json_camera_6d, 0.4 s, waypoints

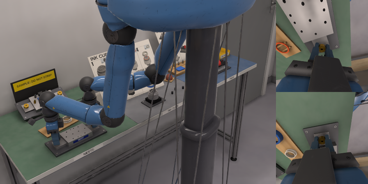R -225 158 1609, 5 87 50, 62 36 -69, 23. L -381 227 1504, 5 87 50, 15 48 -86, 23. Base. Camera 968, -5 -87 -50
{"right": {"position": [-0.225, 0.158, 1.609], "rotation": [0.781, -0.344, 0.521, 0.623, 0.360, -0.695], "gripper": 0.023}, "left": {"position": [-0.381, 0.227, 1.504], "rotation": [0.987, -0.119, 0.107, 0.152, 0.485, -0.861], "gripper": 0.023}, "base": [0.000, 0.000, 0.000]}

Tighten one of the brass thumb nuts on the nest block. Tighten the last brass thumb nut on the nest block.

{"right": {"position": [-0.225, 0.157, 1.609], "rotation": [0.790, -0.339, 0.511, 0.611, 0.365, -0.703], "gripper": 0.033}, "left": {"position": [-0.380, 0.226, 1.503], "rotation": [0.988, -0.118, 0.104, 0.149, 0.485, -0.862], "gripper": 0.033}, "base": [0.000, 0.000, 0.000]}
